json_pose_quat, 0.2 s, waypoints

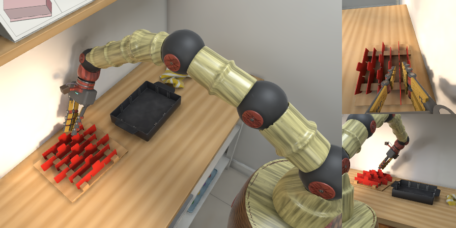R 830 188 115, 2 57 -82, 100 -3 0, 20. Camera 145 492 927, 39 -54 -74, -80 -60 1
{"arm": {"position": [0.830, 0.188, 0.115], "rotation": [0.208, -0.683, -0.666, -0.216], "gripper": 0.020}}

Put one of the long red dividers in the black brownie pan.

{"arm": {"position": [0.829, 0.188, 0.087], "rotation": [0.207, -0.683, -0.666, -0.217]}}
